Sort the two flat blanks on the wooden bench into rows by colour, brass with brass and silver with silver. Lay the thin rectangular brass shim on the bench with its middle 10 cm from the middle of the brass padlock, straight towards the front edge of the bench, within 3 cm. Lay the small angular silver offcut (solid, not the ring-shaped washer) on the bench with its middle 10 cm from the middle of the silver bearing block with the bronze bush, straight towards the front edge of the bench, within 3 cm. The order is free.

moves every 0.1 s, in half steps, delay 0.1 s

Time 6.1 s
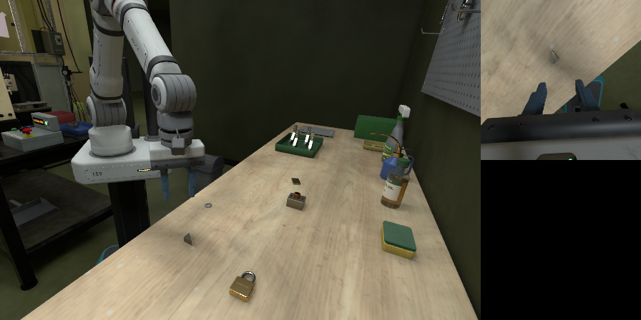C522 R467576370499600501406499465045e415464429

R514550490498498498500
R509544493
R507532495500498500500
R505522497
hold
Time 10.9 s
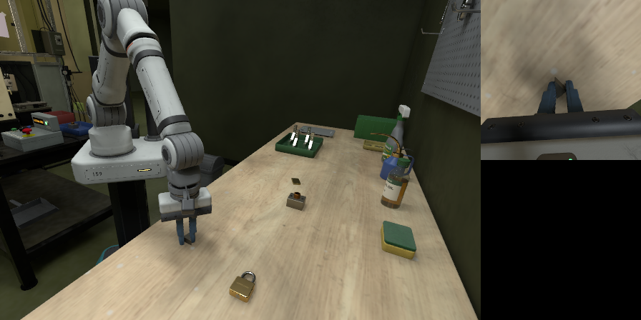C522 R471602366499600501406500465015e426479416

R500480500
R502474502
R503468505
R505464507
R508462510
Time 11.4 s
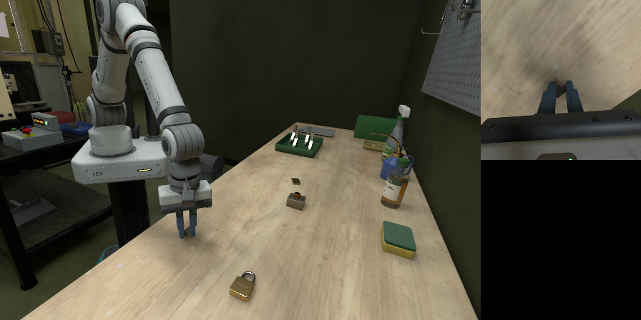C522 R471596366499600500406500465015e425476418

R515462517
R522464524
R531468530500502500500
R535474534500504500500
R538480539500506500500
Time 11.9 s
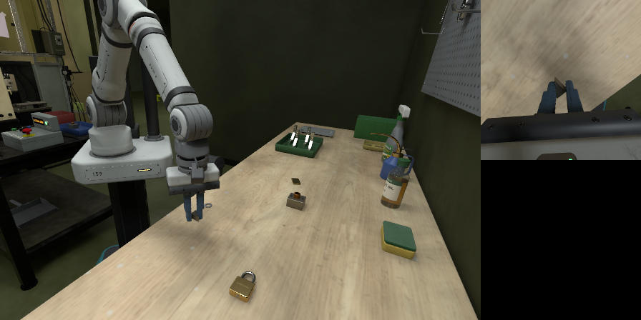C522 R476587371499600500406500466015e424472423

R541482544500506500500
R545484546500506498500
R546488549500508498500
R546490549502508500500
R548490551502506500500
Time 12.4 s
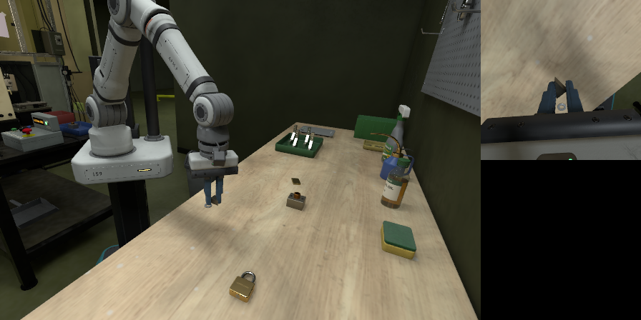C522 R487583382500600500404500471015e428470430

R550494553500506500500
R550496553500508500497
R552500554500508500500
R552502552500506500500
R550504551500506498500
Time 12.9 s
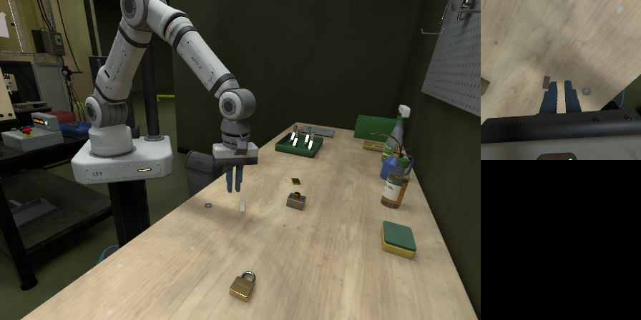C522 R499582395499600500403499478010e434471436

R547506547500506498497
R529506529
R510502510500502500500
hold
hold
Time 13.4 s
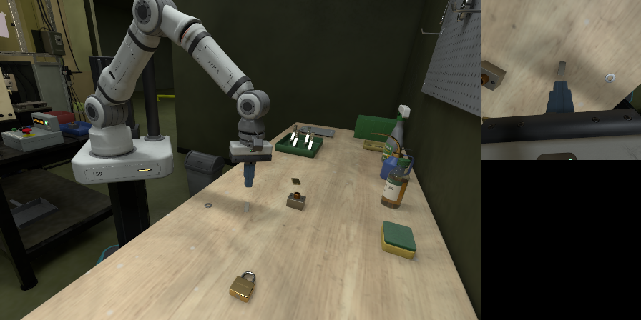C522 R508583404500600500402500481000e439473440

hold
R500502500500502500518
R500506500500504500536
R500512500500508500500
R500518498500510500500
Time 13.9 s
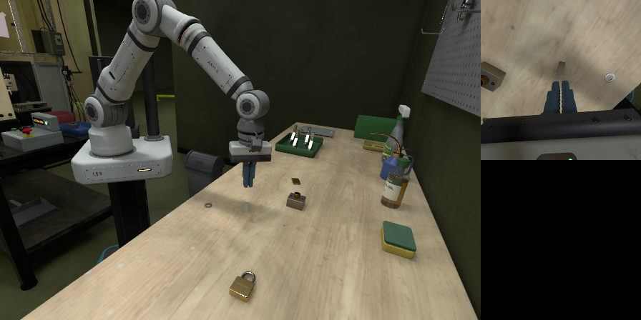C522 R508583404500600500402500483003e439473440

R498524498500514500500
R498528498500516500500
R500532498500520500500
R500532498500520500500
R500534498500520500500
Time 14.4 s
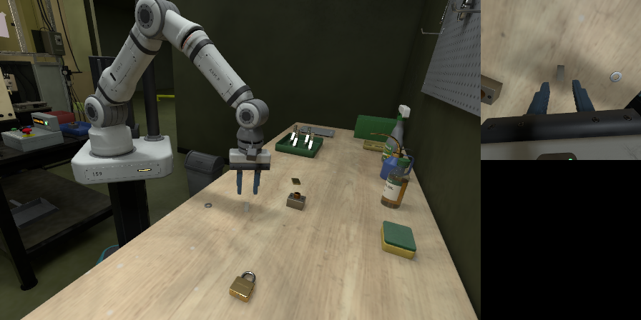C522 R508589403500600500400500496036e441476438

R500534500500518500500
R500532500500512500500
R500528500500506500500
R500524500
R500520500
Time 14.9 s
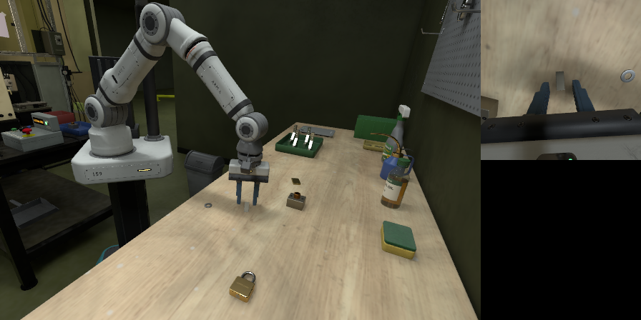C522 R508598403499600501400499509036e444480437

R500516500
R500510500
R500504500
hold
hold
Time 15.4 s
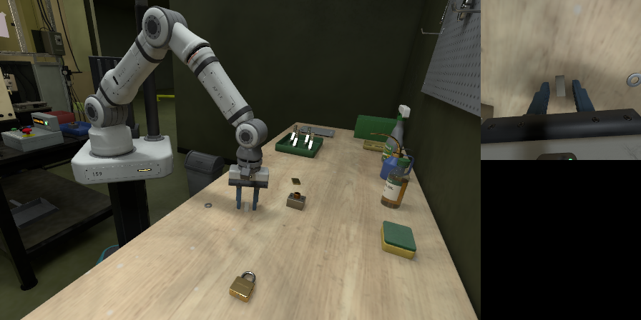C522 R508602403499600500400499509036e446482436

R500500500500500500492
hold
hold
R500498500500500500492
hold
R500500500500500500492
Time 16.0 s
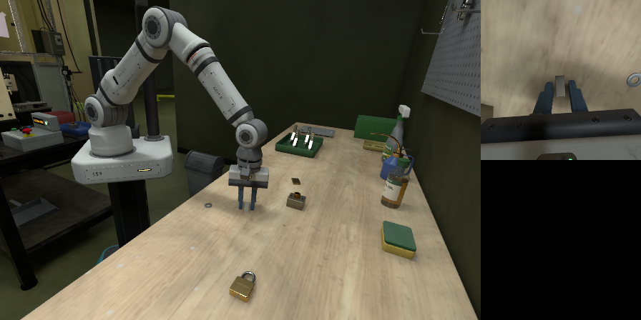C522 R508602403499600500400499509020e446482436

hold
R500500500500500500494
hold
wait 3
R500496502
R500492502
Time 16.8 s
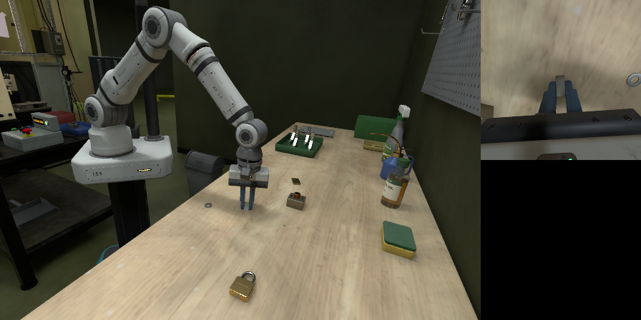C522 R508602403499600500400499509013e446482436

R501488504
R505484507
R510482514
R513480519
R516482523
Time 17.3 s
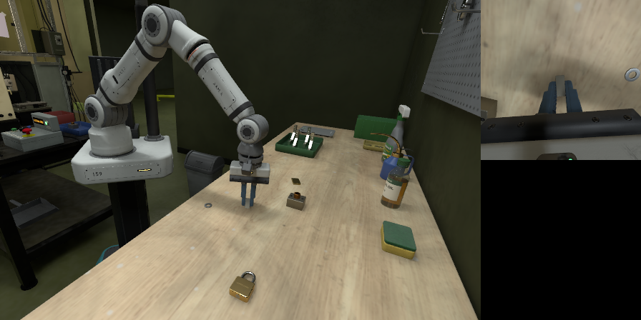C522 R509599404499600500400499509013e445481437

R520486528
R523492530
R525496533
R525500533
R525502533
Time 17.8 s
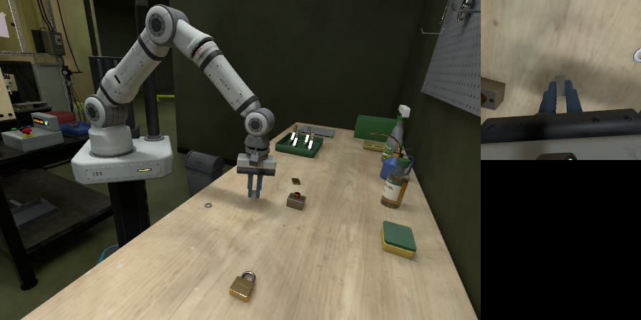C522 R514595411499600500400499509013e447480441

R523506532
R521510530
R518514525
R515518521500500498500
R511520516
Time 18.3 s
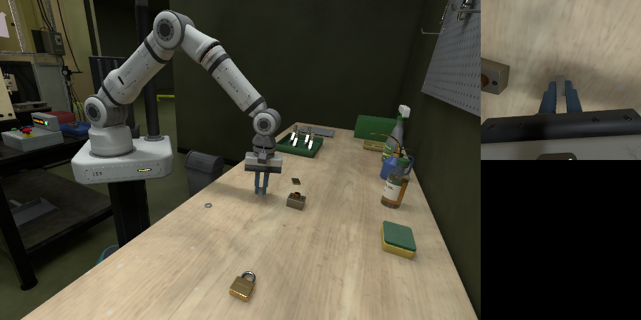C522 R520597419499600500400499509013e450483445

R507518509
R505514505
R502508502
hold
hold
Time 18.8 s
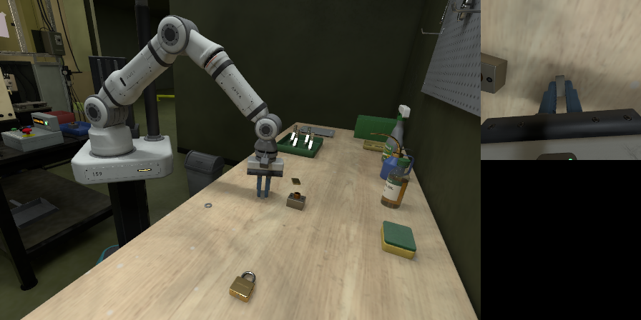C522 R522602422500600501400500509013e453485446

hold
R500500500500500500525
hold
hold
hold
hold
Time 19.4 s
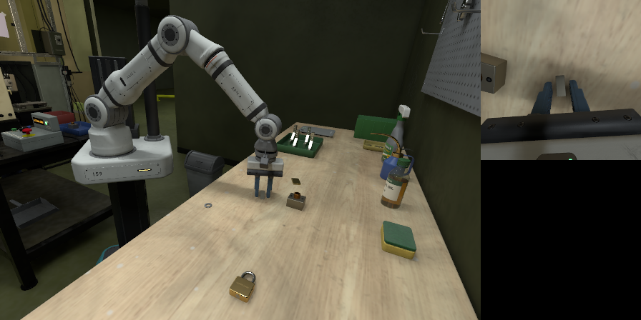C522 R522602422500600500400500509031e453485446

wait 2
R502498500
R506494501
R510492500
R512492500
R512492500
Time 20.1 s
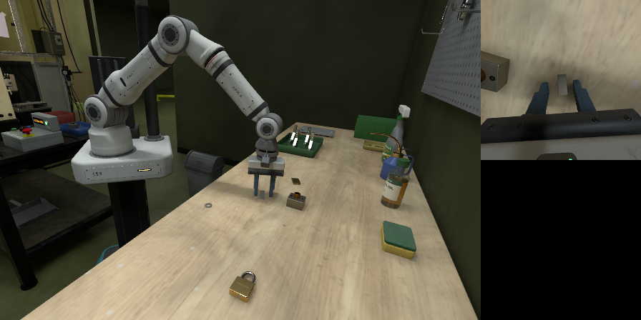C522 R523601422500600500400500509038e453485446

R512492500
R508492499
R506494499
R504496499
R506496501
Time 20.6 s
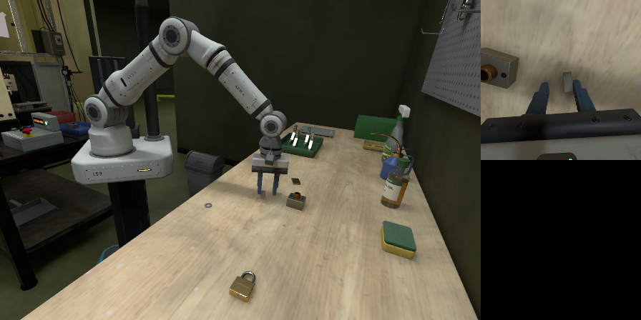C522 R525599421500600500400500509038e453486446

R506496501
R506496499
R504496499
R506496499
R506496501
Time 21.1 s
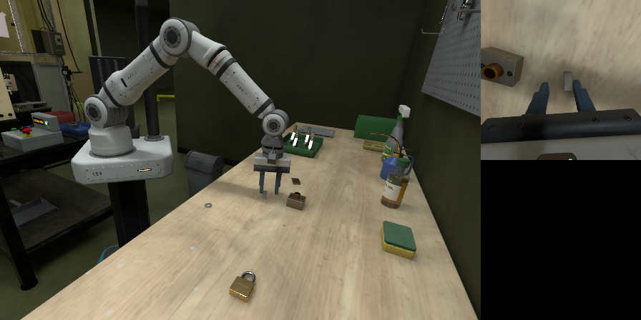C522 R527598421500600500400500509038e454487446

R506498499
R506500499
R506500499
R508498499
R508498499
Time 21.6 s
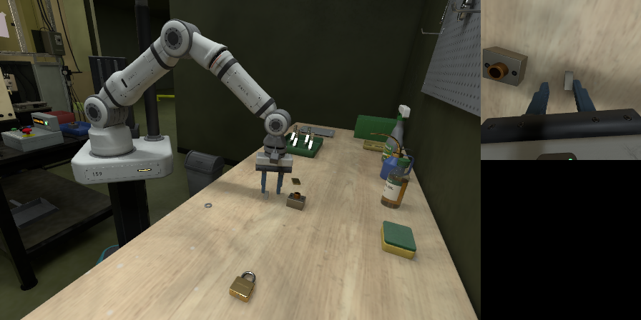C522 R529598421500600500400500509038e455487446

R506500499
R506500499
hold
hold
hold
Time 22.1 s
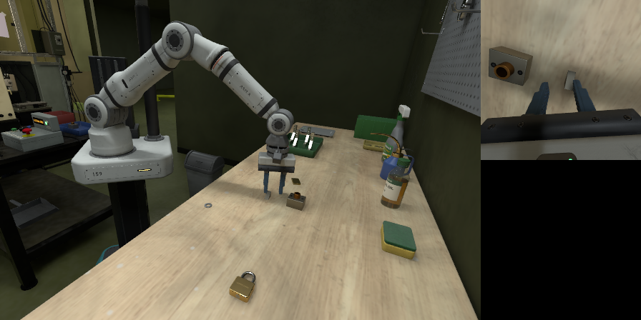C522 R530597421500600500400500509038e455489446

R498502502500506500500
R496502501500512500500
R491502503500520500500
R489504502500526500500
R489504502500528500500
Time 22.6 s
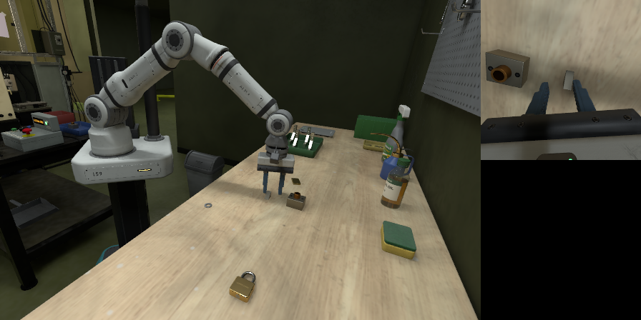C522 R529598421500600500401500517038e455488446

R489504502500528500500
R491502503500524500500
R494502501500516500500
R496502499500508500500
hold
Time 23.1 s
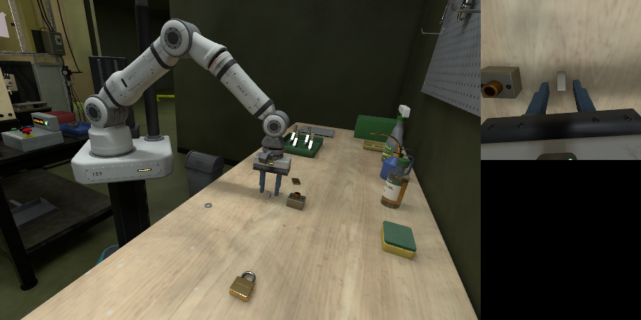C522 R527599422500600500407500537038e454487446

hold
R500500502500500500495
hold
hold
R500498500500500500495
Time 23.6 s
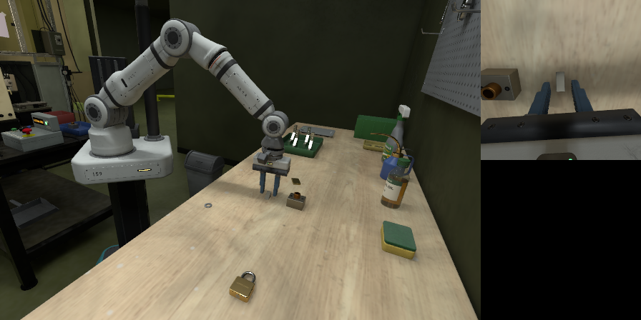C522 R527599422500600500408500539033e454487446

hold
R500498500500500500495
R500500500
R500500500500500500495
hold
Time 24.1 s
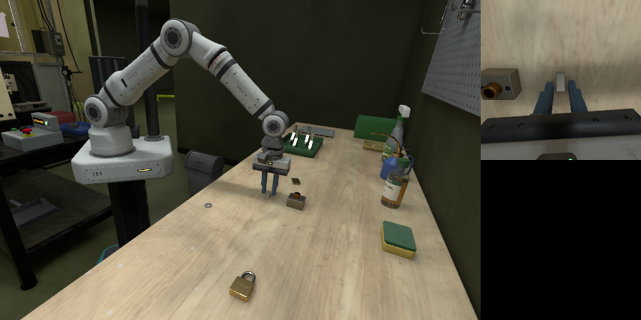C522 R527599422500600500408500539019e454487446

R500500500500500500495
hold
R500500500500500500496
hold
R500500500500500500496
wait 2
R500500500498498500505
R500500500498494498500
